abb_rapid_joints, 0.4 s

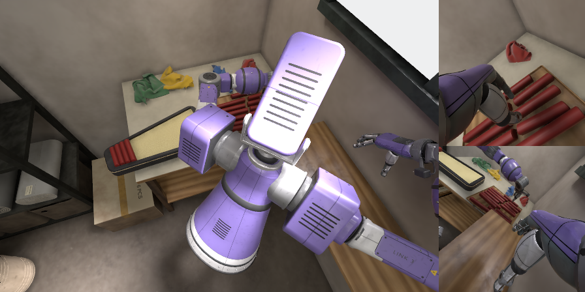R joints 68 94 -15 125 125 -79 -24, 331 -271 372, 0 0 -100, 47 88 0, 96, tips 15 -12 123, 21 106 124, 4 106 125, -13 107 122. L joints 94 41 -81 88 39 -92 98, 595 266 122, 0 1 -100, -62 -79 -1, 18, tips 15 -24 124, 15 -70 125, 6 -43 74, -10 -40 66. Torso joints 455. Base. Camera -229 -63 1006, 41 30 -86, 60 -80 0
T_ROB_R: MoveAbsJ [67.8,93.6,-15.2,124.6,125.3,-78.7,-23.9], vmax, fine, tool0;
T_ROB_R: g_MoveTo 96.0;
T_ROB_R: Set_thumb [15.0,-12.0,123.1];
T_ROB_R: Set_index [21.1,105.7,124.2];
T_ROB_R: Set_middle [4.0,106.2,125.3];
T_ROB_R: Set_ring [-12.5,106.7,121.6];
T_ROB_L: MoveAbsJ [94.3,41.4,-80.9,87.9,38.7,-91.6,98.4], vmax, fine, tool0;
T_ROB_L: g_MoveTo 17.7;
T_ROB_L: Set_thumb [14.8,-23.9,124.5];
T_ROB_L: Set_index [15.3,-69.7,125.4];
T_ROB_L: Set_middle [5.8,-43.5,74.3];
T_ROB_L: Set_ring [-10.0,-40.2,65.7];
Set_torso [454.9];
Set_base [0.0,0.0,0.0];

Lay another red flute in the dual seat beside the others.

T_ROB_R: MoveAbsJ [67.8,93.6,-15.2,124.5,125.4,-78.7,-23.9], vmax, fine, tool0;
T_ROB_L: MoveAbsJ [90.9,37.2,-81.6,82.7,35.5,-87.1,99.0], vmax, fine, tool0;
T_ROB_L: g_MoveTo 17.4;
T_ROB_L: Set_thumb [14.9,-23.8,124.5];
T_ROB_L: Set_index [15.1,-69.5,125.4];
T_ROB_L: Set_middle [5.7,-43.6,74.5];
T_ROB_L: Set_ring [-10.0,-40.2,65.8];
Set_base [-0.3,0.0,0.0];
